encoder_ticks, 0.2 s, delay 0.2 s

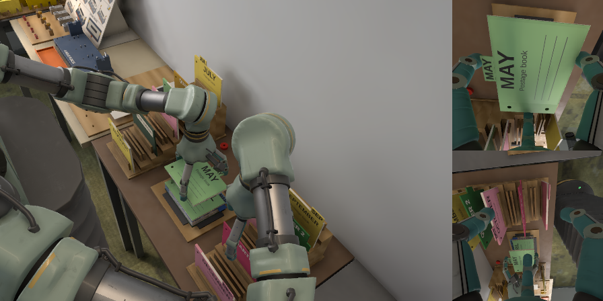R joints 59 53 -52 121 133 -140 -30, 417 -281 255, 0 0 -100, -81 59 0, 107, tips 0 -62 147, 53 31 148, -53 30 147. L joints 48 4 -59 87 96 -138 149, 470 -14 110, 0 1 -100, -83 -56 -1, 136, tips 0 79 145, 64 -38 146, -65 -36 147. Torso joints 481. Base. Camera 136 -542 870, 43 53 -73, 81 -58 5
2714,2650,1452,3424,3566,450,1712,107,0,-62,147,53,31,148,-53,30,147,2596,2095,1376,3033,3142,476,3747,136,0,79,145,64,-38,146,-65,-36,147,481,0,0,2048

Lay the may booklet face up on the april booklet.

2714,2650,1452,3424,3566,451,1711,137,0,-78,146,66,38,146,-67,38,146,2585,2104,1389,3041,3141,465,3741,121,0,74,146,58,-34,148,-62,-35,148,480,0,0,2048
